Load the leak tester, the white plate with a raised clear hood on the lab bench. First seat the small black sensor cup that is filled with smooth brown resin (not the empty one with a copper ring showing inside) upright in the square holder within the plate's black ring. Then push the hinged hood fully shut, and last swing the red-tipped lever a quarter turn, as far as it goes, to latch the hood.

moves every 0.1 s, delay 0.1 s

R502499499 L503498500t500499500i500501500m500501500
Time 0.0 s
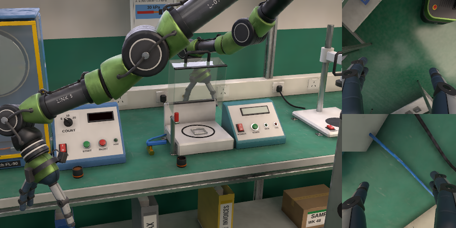C519 R532626666500600500413500550126t500425646i512574647m488574647e572542614 L424627453500600500587500450126t500575645i512426647m488426647e486531466

L502498505500505500500t500497501i500502501m500502501
L502499513500512501500t500492503i500506502m500506502
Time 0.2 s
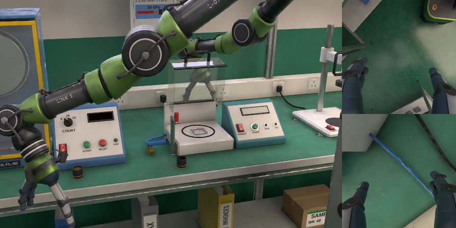C519 R532626666500600500413500550126t500425646i512574647m488574647e572542614 L424627453500600500587500450126t500575646i512427647m488427647e486531466

R501499500 L501499524500520502500t500495500i500505500m500505500
L501499533501527503500t500496499
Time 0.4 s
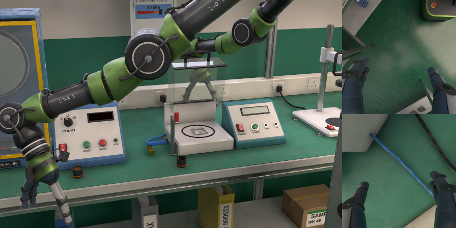C519 R532626666500600500413500550126t500425646i512574647m488574647e572542614 L424627456500600500582500442124t500571647i512429648m488429648e488533467

L500498541501533504500t500494498i500506499m500506499
L501497546501537506500t500492502i500506502m500506502
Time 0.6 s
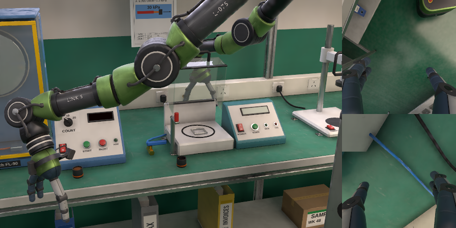C519 R532626666500600500413500550126t500425646i512574647m488574647e572542614 L424627462498600501570502429119t500568646i512432647m488432647e493539471

L501497547500539508500t500498500i500502500m500502500
L501498544500540509500t500493499i500508499m500508499
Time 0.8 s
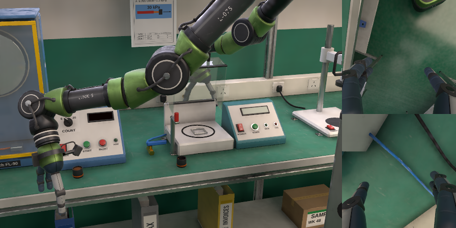C519 R532626666500600500413500550126t500425646i512574647m488574647e572542614 L423627471495600503551505414110t500563647i512436648m488436648e499545475

L500499542501540509500t500493498
L499499541501540508500t500491499i500509499m500509499
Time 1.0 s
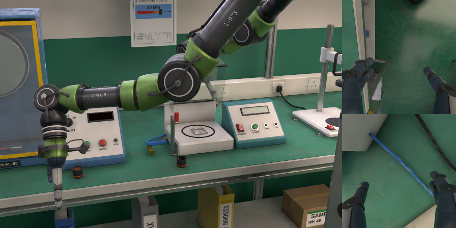C519 R532626666500600500413500550126t500425646i512574647m488574647e572542614 L423626479490599504527507404104t500561646i512440647m488440647e506550479

L498499542502540507500t500489500i500511500m500511500
L498499545502540507500t500488500i500512500m500512500
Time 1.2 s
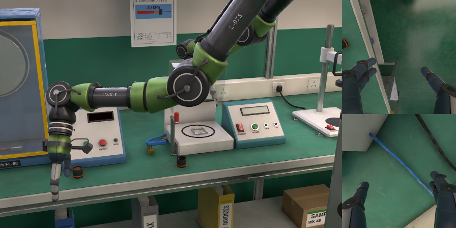C519 R532626666500600500413500550126t500425646i512574647m488574647e572542614 L423626487487599508501508400093t500555645i512445647m488445647e512554481

L499500548502540507500t500488500i500512500m500512500
L500501550501540507500t500496500i500503500m500503500
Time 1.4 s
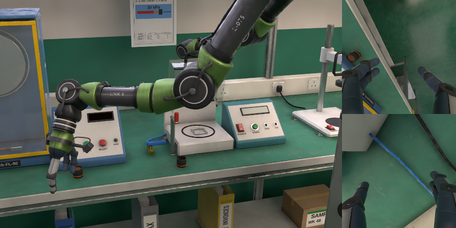C519 R532626666500600500413500550126t500425646i512574647m488574647e572542614 L422626496486598513475509404078t500548646i512453647m488453647e516556482

L500502551501540507500t500487499i500510500m500510500
L500503552502540508500t500497500i500504500m500504500
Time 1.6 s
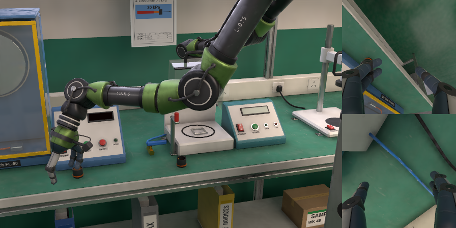C519 R532626666500600500413500550126t500425646i512574647m488574647e572542614 L422627508486597518445507417069t500543646i512456647m488456647e520558484

L500502549502537508500t500491499i500508499m500508499
L500502544502532508500t500503500i500500499m500500499
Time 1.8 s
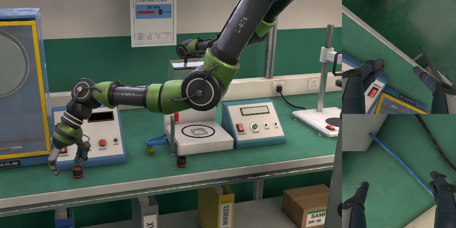C519 R532626666500600500413500550126t500425646i512574647m488574647e572542614 L422627515486597521430506429061t500538645i512460647m488460647e521558485

L501502536502526506500i500499500m500499500
L501502529502520505500
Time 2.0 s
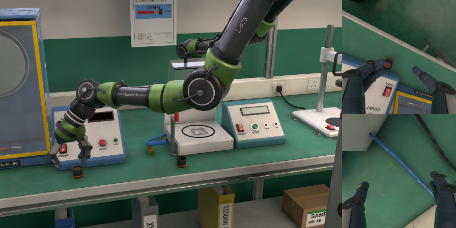C519 R532626666500600500413500550126t500425646i512574647m488574647e572542614 L422628525487596525415502447061t500539645i512461646m488461646e523558487

L501502519502513503500
L501501509501507502500
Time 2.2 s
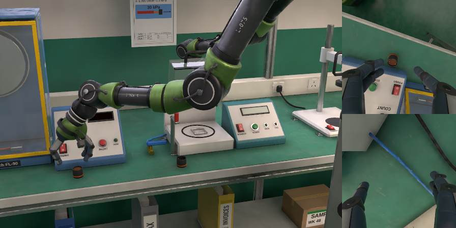C519 R532626666500600500413500550126t500425646i512574647m488574647e572542614 L422628529487595527410500456064t500541645i512460647m488460647e523558487

hold
hold
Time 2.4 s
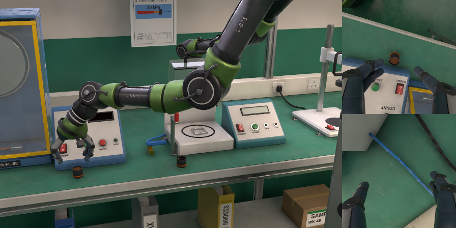C519 R532626666500600500413500550126t500425646i512574647m488574647e572542614 L422628530487595527409500458064t500541645i512460647m488460647e523558487

hold
hold
hold
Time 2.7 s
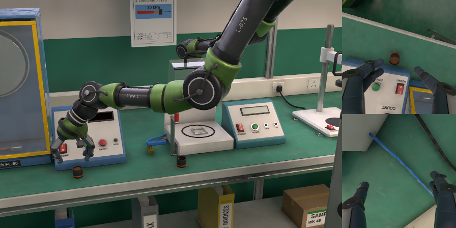C519 R532626666500600500413500550126t500425646i512574647m488574647e572542614 L422628530487595528409500458064t500541645i512460647m488460647e523558487

L502498498
hold
hold
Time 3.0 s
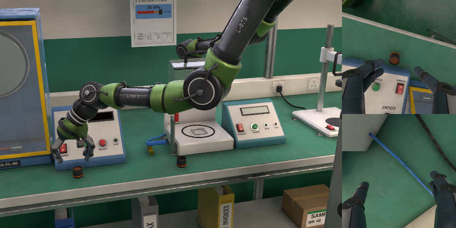C519 R532626666500600500413500550126t500425646i512574647m488574647e572542614 L422628530487595528409500458064t500541645i512460647m488460647e523558487

hold
L501501500t500499500i500501500m500501500
L503505504t500497500i500502500m500502500
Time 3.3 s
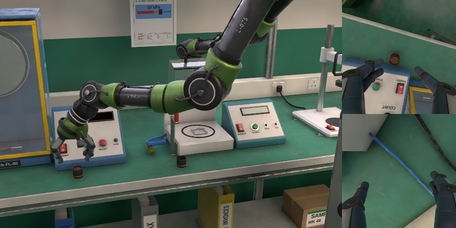C519 R532626666500600500413500550126t500425646i512574647m488574647e572542614 L422628530487595528409500458064t500541645i512460647m488460647e523558487

L504511509501500500500t500494500i500505500m500505500
L504518512t500498500i500502500m500502500
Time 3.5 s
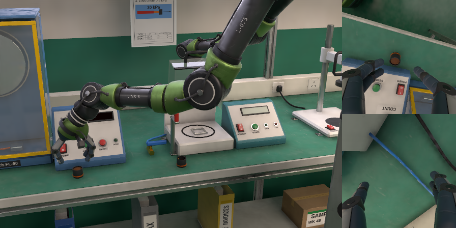C519 R532626666500600500413500550126t500425646i512574647m488574647e572542614 L422629531487595528409500458062t500539645i512461647m488461647e523558487

L503523512t500494500i500505500m500505500
L501523510t500501500i500501500m500501500
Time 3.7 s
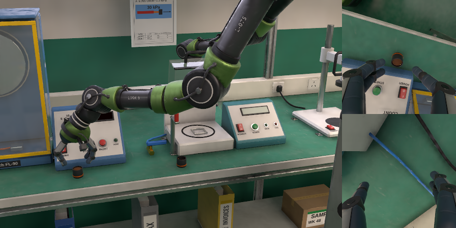C519 R532626666500600500413500550126t500425646i512574647m488574647e572542614 L423634534487595528409500458056t500537645i512463647m488463647e522557489

L500520507t500496500i500504500m500504500
L500514504t500499500i500501500m500501500
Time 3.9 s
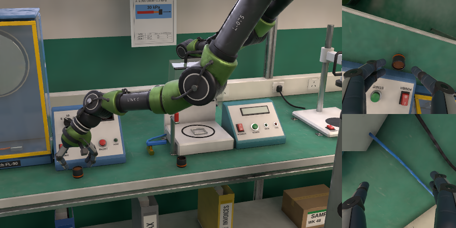C519 R532626666500600500413500550126t500425646i512574647m488574647e572542614 L423638535487595528409500458054t500536645i512464647m488464647e520556490

L500508502t500494499i500504499m500504499
L500504500t500495500i500505500m500505500
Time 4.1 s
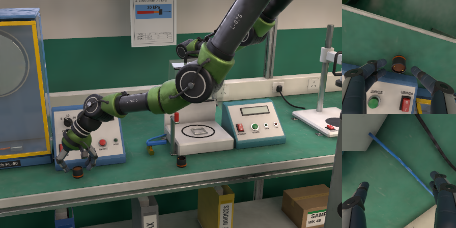C519 R532626666500600500413500550126t500425646i512574647m488574647e572542614 L423641536487595528409500458051t500534645i512466647m488466647e518555492

L500503500i500505500m500505500
Lt500496501i500504501m500504501
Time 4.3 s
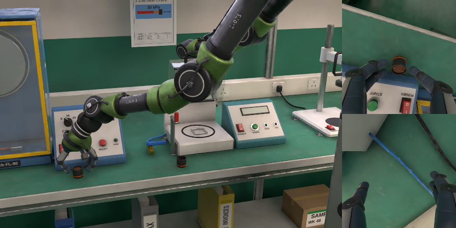C519 R532626666500600500413500550126t500425646i512574647m488574647e572542614 L422641536487595528409500458045t500531645i512468646m488468646e518555492

Lt500496500i500505500m500505500
Lt500495500i500505500m500505500
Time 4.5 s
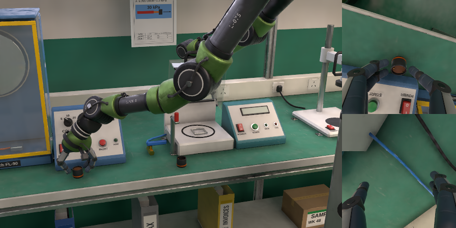C519 R532626666500600500413500550126t500425646i512574647m488574647e572542614 L422642536487595528409500458040t500528645i512471647m488471647e517554492

Lt500495500i500505500m500505500
Lt500495500i500505500m500505500
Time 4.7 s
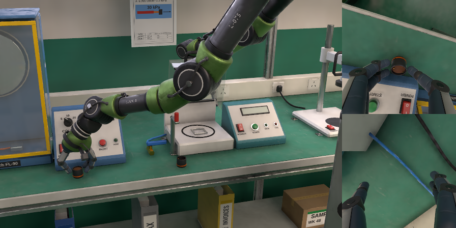C519 R532626666500600500413500550126t500425646i512574647m488574647e572542614 L422642536487595528409500458034t500525645i512474647m488474647e517554492

Lt500495500i500505500m500505500
Lt500495500i500505500m500505500
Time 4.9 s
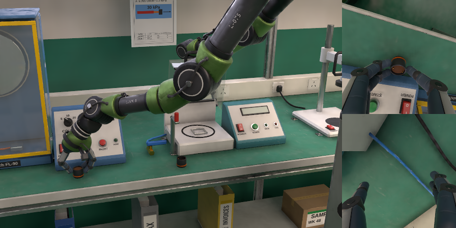C519 R532626666500600500413500550126t500425646i512574647m488574647e572542614 L422642536487595528409500458030t500523645i512476647m488476647e517554492

Lt500501500i500502500m500501500
L503492499t500495499i500504499m500504499
L506485500t500490496i500507497m500507497
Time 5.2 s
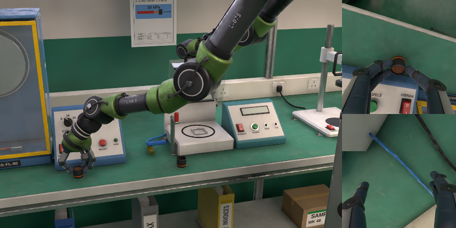C519 R532626666500600500413500550126t500425646i512574647m488574647e572542614 L422642536487595528409500458028t500523646i512478647m488477647e517554492

L515480501t500486495i500510497m500510497
L527480500500501500500m500510497
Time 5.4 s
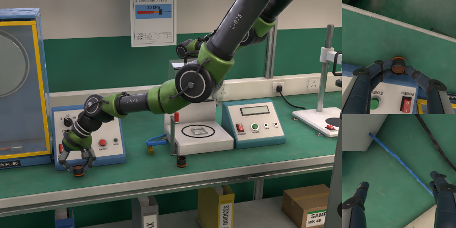C519 R532626666500600500413500550126t500425646i512574647m488574647e572542614 L423639536487595528409500458027t500522646i512478647m488478647e519556491

L540481501i500510497m500511497
L550481502500502500500t500488496
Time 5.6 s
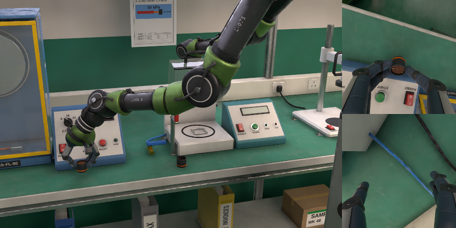C519 R532626666500600500413500550126t500425646i512574647m488574647e572542614 L427636537487595528409500458026t500521645i512478647m488478646e525559489

L557483503500502500500
L561486504500502500500
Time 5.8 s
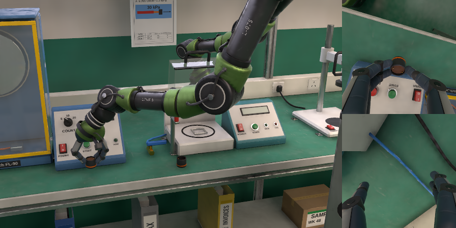C519 R532626666500600500413500550126t500425646i512574647m488574647e572542614 L436632537487595528409500459026t500521645i512478646m488478646e533562486

L562488505500502500500
L562489505500503499500
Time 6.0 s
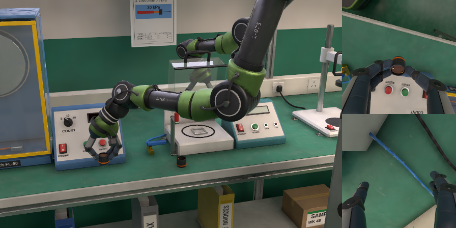C519 R532626666500600500413500550126t500425646i512574647m488574647e572542614 L447630538487595528408499460026t500521645i512478646m488478646e542565482

L562490507501503499500
L562492508501503499500
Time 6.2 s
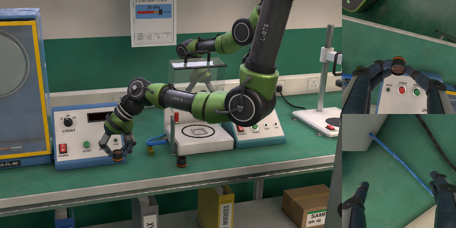C519 R532626666500600500413500550126t500425646i512574647m488574647e572542614 L458627539487595528408499461026t500521645i512478646m488478646e551567478

L562492509500504500500
L561492511500504500500
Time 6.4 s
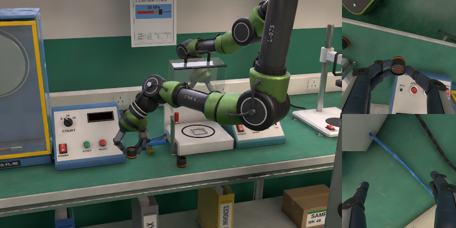C519 R532626666500600500413500550126t500425646i512574647m488574647e572542614 L469626541488595529407500463026t500521645i512478646m488478646e557568474

L560492512500505499500
L559493513501505499500
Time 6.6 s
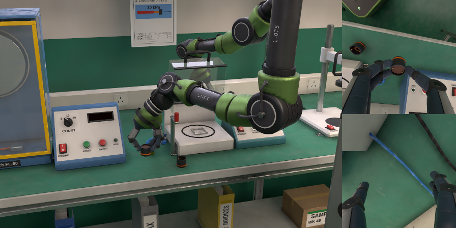C519 R532626666500600500413500550126t500425646i512574647m488574647e572542614 L481624543488595529406499465025t500521645i512478646m488478646e562568469

L558494516501506499500
L559495520500507499500
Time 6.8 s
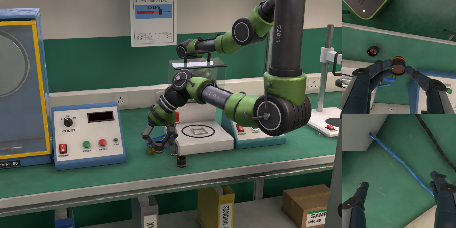C519 R532626666500600500413500550126t500425646i512574647m488574647e572542614 L494623546490595530405499469025t500521645i512478646m488478646e566567462

L558496524500508499500
L558496528500510499500
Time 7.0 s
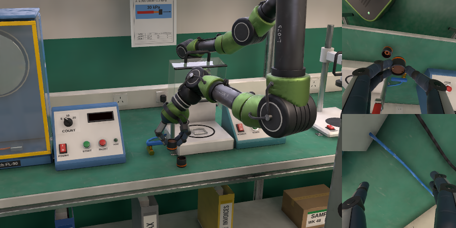C519 R532626666500600500413500550126t500425646i512574647m488574647e572542614 L505622550491595530404499473025t500521645i512478646m488478646e565567460

L553497535501512499500
L548499542501514499500
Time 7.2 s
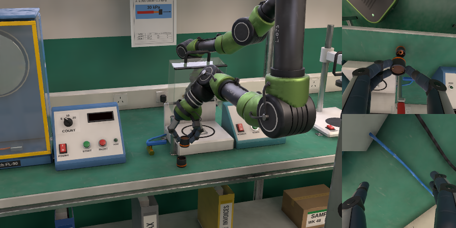C519 R532626666500600500413500550126t500425646i512574647m488574647e572542614 L513621554492595530403499477025t500521645i512478646m488478646e565567460

L538500549500516499500
L526500555500519499500
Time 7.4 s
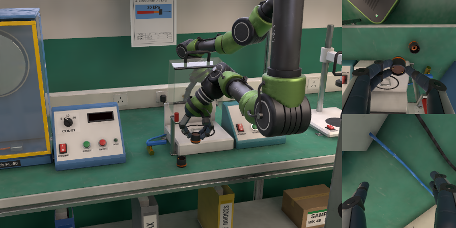C519 R532626666500600500413500550126t500425646i512574647m488574647e572542615 L522621561495595531401499486025t500521645i512478646m488478646e562567462

L512500557500520499500
L500500556501520500500
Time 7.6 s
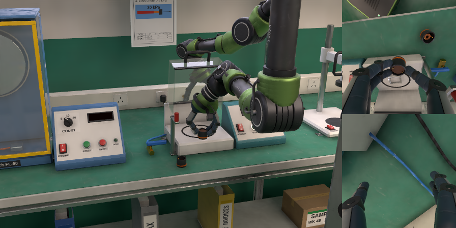C519 R532626666500600500413500550126t500425646i512574647m488574647e572542614 L528621574500595531400500500025t500521645i512478646m488478646e560568473

L492499549501517500500
L488499541501514500500
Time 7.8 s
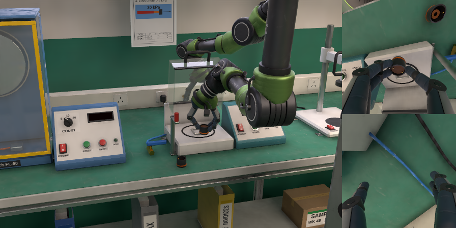C519 R532626666500600500413500550126t500425646i512574647m488574647e572542614 L528622582503595530400500510025t500521645i512478646m488478646e559567478

L489500530501510500500
L491501520501507500500
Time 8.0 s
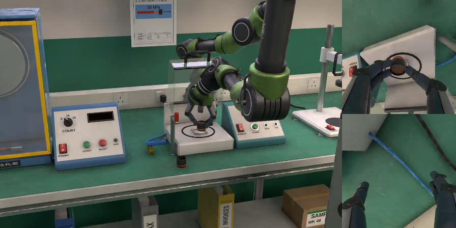C519 R532626666500600500413500550126t500425646i512574647m488574647e572542614 L526621590506595530402500519025t500521645i512478646m488478646e558567485

L495501510501504500500
hold
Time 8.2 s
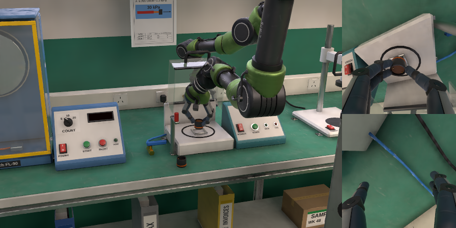C519 R532626666500600500413500550126t500425646i512574647m488574647e572542614 L524622595508595530403500525025t500521645i512478646m488478646e556566490

L499499500
hold
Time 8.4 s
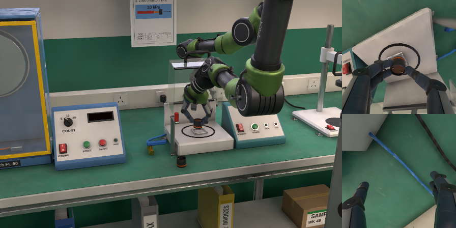C519 R532626666500600500413500550126t500425646i512574647m488574647e572542614 L524622596508595530403500526025t500521645i512478646m488478646e556566490

L500499499500500500500
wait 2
L502501502
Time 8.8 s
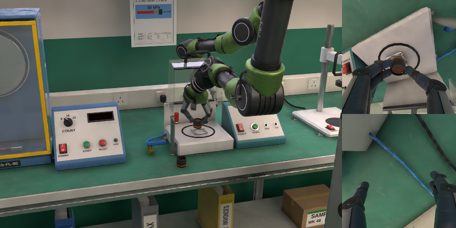C519 R532626666500600500413500550126t500425646i512574647m488574647e572542614 L523622596508595530403500526025t500521645i512478646m488478646e556566490

L503502507
L504506511
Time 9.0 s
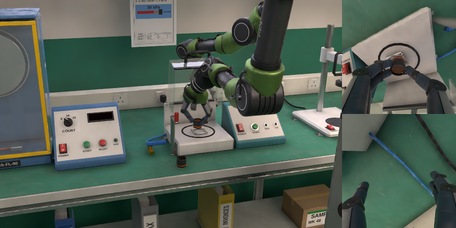C519 R532626666500600500413500550126t500425646i512574647m488574647e572542614 L523622596508595530403500526025t500521645i512478646m488478646e556566490

L504509511
L504512507
